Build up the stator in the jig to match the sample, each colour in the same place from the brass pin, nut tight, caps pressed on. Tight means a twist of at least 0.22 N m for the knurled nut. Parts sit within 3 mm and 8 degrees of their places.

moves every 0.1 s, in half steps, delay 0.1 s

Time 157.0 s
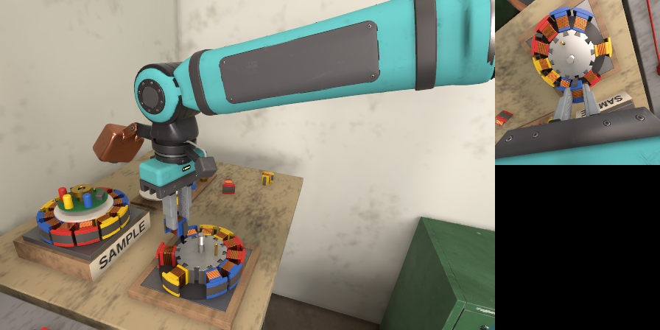C524 R474582357500600499446499416021

hold
hold
R502498499
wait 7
R499498498
R499500498
R499504498
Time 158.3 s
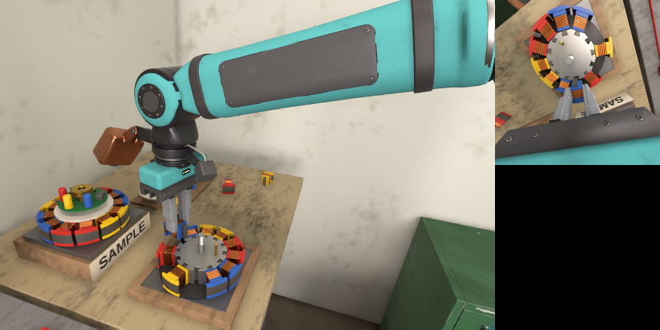C524 R474582357500600499446499416021

R499504498
R501504497
R501504497
R502504499
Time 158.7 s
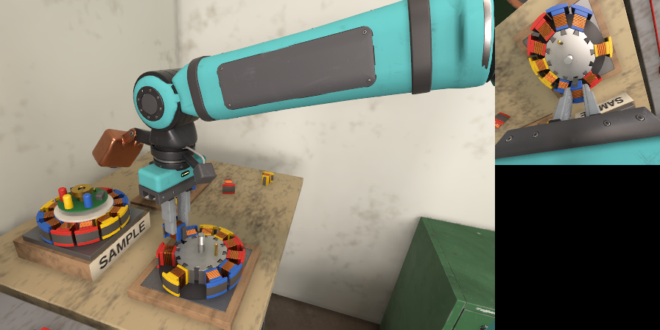C524 R474584357500600499446499416021

R502504499
R502506499
R502506499
hold
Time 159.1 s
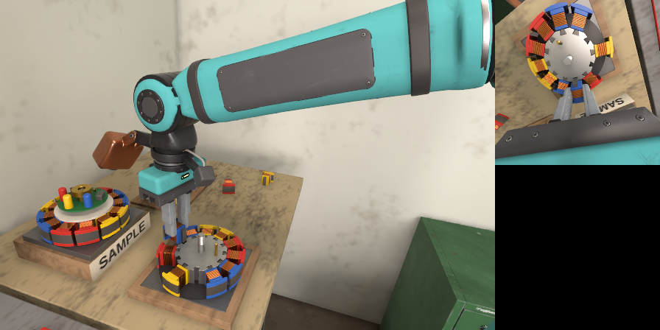C524 R474585357500600499446499416021

R502502499
hold
R502500499
hold
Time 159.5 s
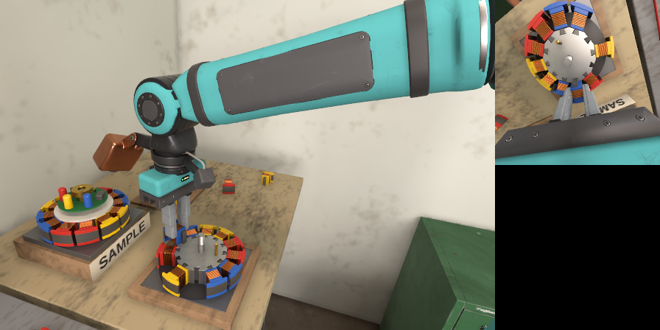C524 R474586357500600499446499416021

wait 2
R502500499
R502504499
R502508499
R502512499
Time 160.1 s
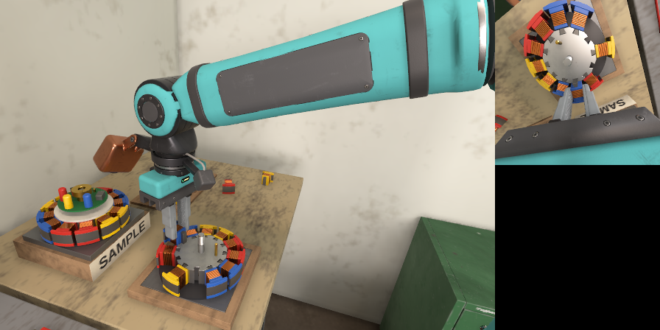C524 R474586357500600499446499416021

R502512499
R502512499
R502508499
R502506499
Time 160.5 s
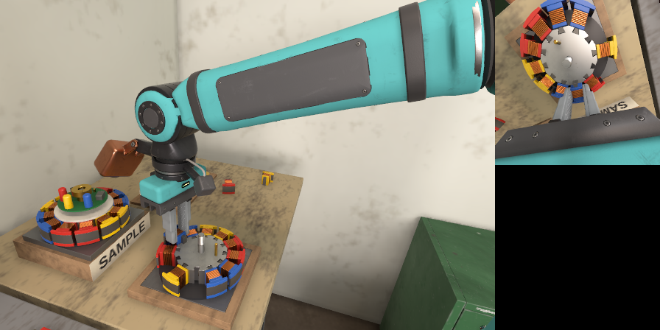C524 R474589357500600499446499416021

hold
hold
hold
hold
R501498497500500500514
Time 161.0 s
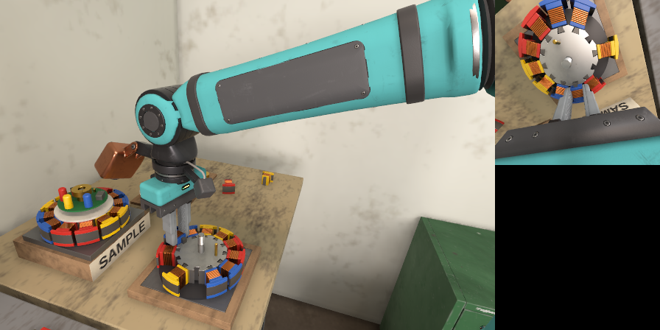C524 R474589357500600499446499416021

R501498497500500500510
hold
R502498499
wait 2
R502486499
R503474503
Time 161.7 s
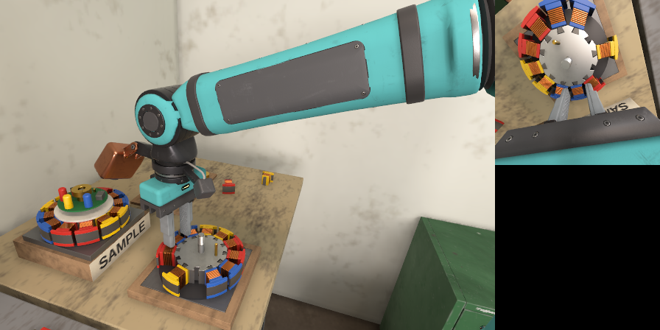C524 R474589357500600499446499416031

R510460513500506500500
R518456529500514500505
R533466556500526500500
R545480577502536499500
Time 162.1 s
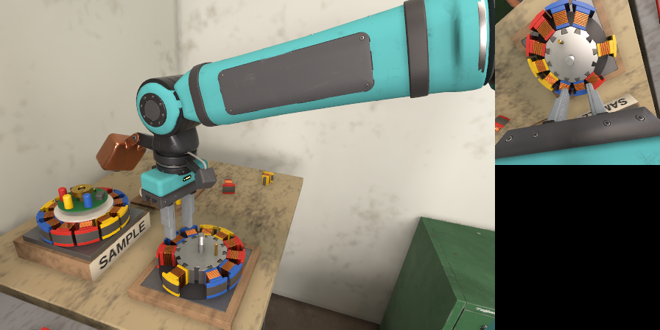C524 R476584359500600499443499418036

R554490595502544499500
R559496601502548499500
R560498603502550499500
R560498603502550499505
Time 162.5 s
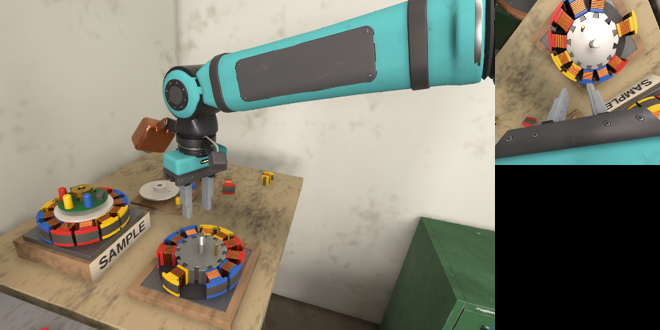C524 R485582376500600499423499436036

R558498604502550499500
R558498604502550499500
R558500604502550499500
R558500604502550499500
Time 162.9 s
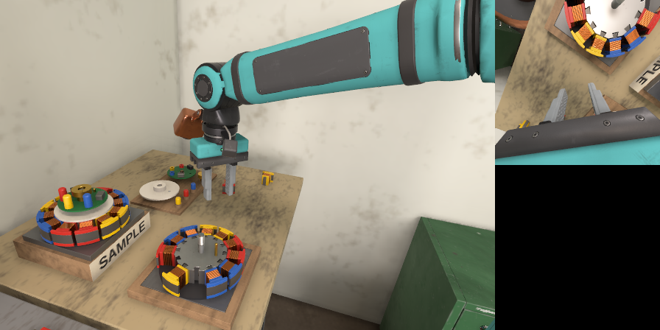C524 R492582390499600499410499456041

R559498606502550499500
R559498606502550499503
R559498606502550499500
R560500603502548499503
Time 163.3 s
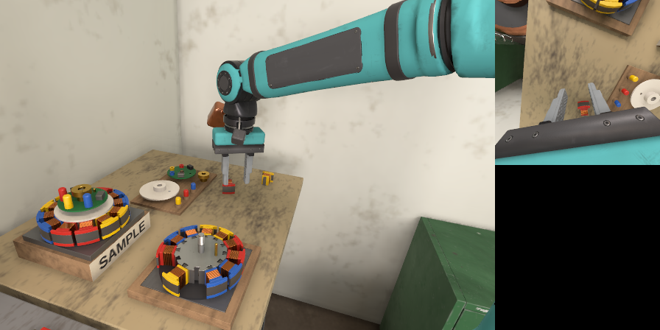C524 R501582406499600499402499482044

R560498603502548499500
R559498601501548497500
R560498603501550497500
R559500601501550497500
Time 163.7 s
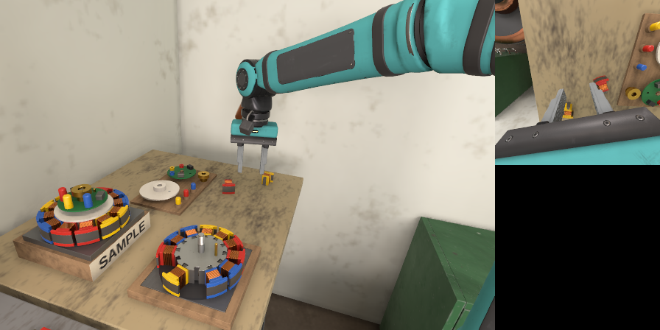C524 R510582422499600499400499508046

R554508593502544499500
R547516580502536499505
R534528560502524499500
R522536539
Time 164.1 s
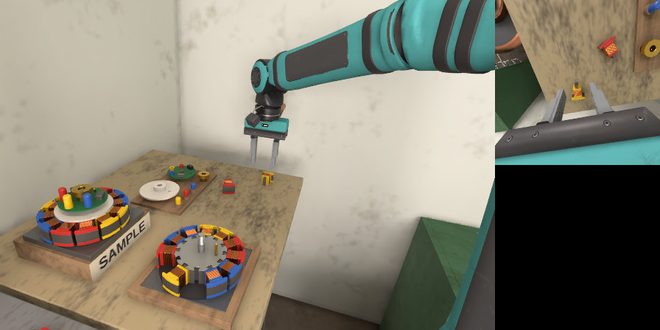C524 R519584437499600500405499532046

R513536521
R508530510
R504518505
R503512503
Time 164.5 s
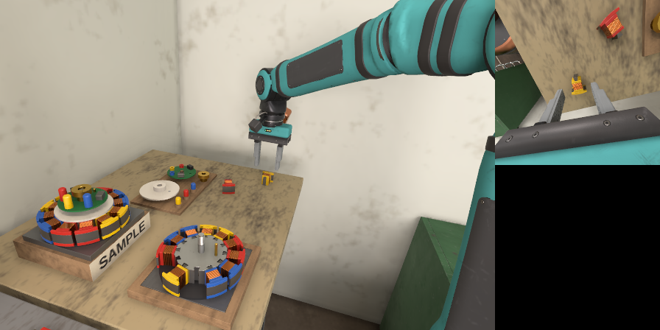C524 R520590440500600500406500535051

R503506501500500500500
R502502499500500500503
hold
R501498497500500500495
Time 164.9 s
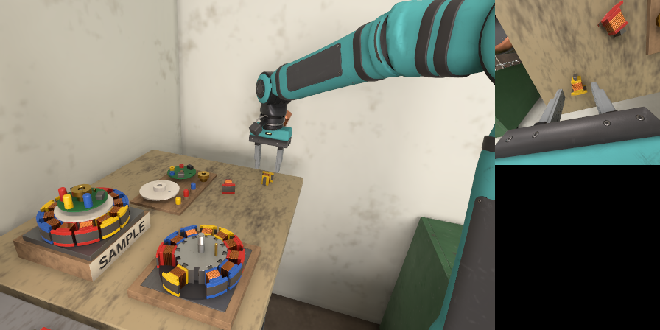C524 R520591441500600500406500534054

hold
hold
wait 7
R499502496
R499510496
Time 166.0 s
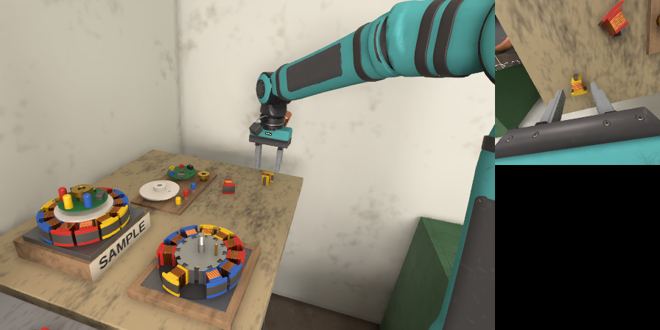C524 R521591441500600500406500534048

R499518496
R499526496
R499526496
R500522496
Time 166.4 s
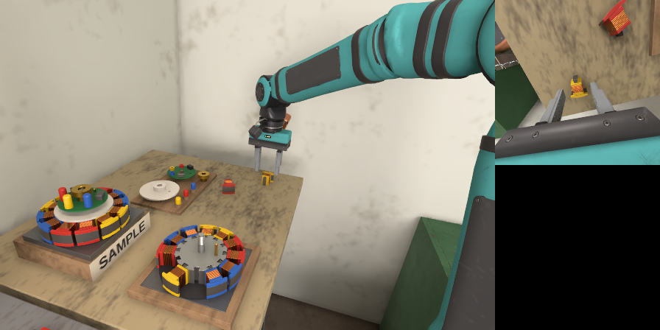C524 R520594441500600500406500534048

R501514497
R501508497
hold
R499502498
